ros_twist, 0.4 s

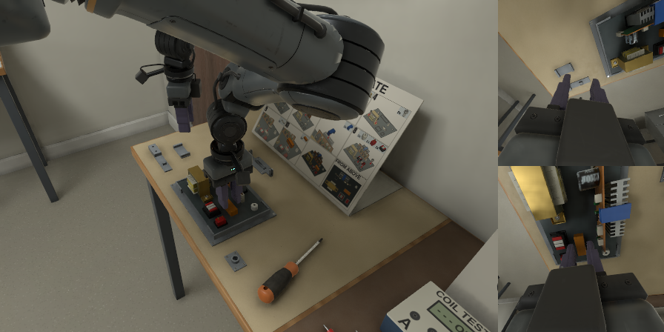R 337 -56 50, 0 0 -100, 100 -1 0, 23. L 347 171 132, 0 -1 -100, -59 -81 0, 40. Base. Camera 47 -577 630, 43 65 -63, 84 -55 0

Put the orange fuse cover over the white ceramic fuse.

right_twist: {linear: {x: -0.001, y: -0.050, z: 0.132}, angular: {x: 0.00, y: -0.01, z: -0.02}}
right_gripper: {position: 0.040}
left_twist: {linear: {x: 0.000, y: 0.000, z: 0.000}, angular: {x: 0.00, y: 0.00, z: 0.00}}
left_gripper: {position: 0.040}
cmd_vel: {linear: {x: 0.000, y: 0.000}, angular: {z: 0.000}}
